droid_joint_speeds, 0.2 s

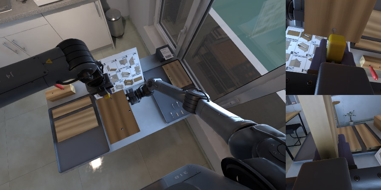R joints 37 13 -62 39 -50 55 -2, 466 39 207, 0 100 1, 100 0 1, 20. L joints 106 16 -111 100 -71 12 -7, 465 56 408, 0 0 -100, -1 100 0, 26. Torso joints 656. Base. Camera 209 -21 961, 30 -13 -94, -40 -92 0

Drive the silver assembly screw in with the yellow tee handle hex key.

[-0.01, 0.01, 0.01, 0.02, -0.01, -0.01, 0.00, 1.00, -0.05, 0.02, 0.06, 0.01, -0.06, -0.05, 2.00, 1.00, -0.002, 0.000, 0.000, 0.00]
